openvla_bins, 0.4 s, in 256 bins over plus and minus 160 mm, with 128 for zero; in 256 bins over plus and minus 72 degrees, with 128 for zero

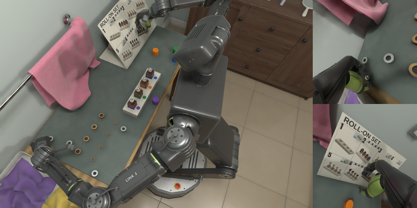R -72 -411 1209, -6 50 87, -77 -57 28, 33, tips 15 23 124, 23 71 125, 6 71 125, -10 41 66, -21 39 60. L -500 219 1025, -25 55 80, 43 80 -42, 18, tips 15 -24 125, 15 -70 126, 7 -43 74, -10 -40 66, -21 -39 60. Base. Camera 1836, 6 -49 -87

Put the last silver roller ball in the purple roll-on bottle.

128 128 128 128 128 128 87 128 128 128 128 128 128 128 128 128 128 128 128 128 128 128 128 128 128 128 128 128 24 128 123 128 128 133 128 128 128 128 128 128 128 128 128 128 128 128 128
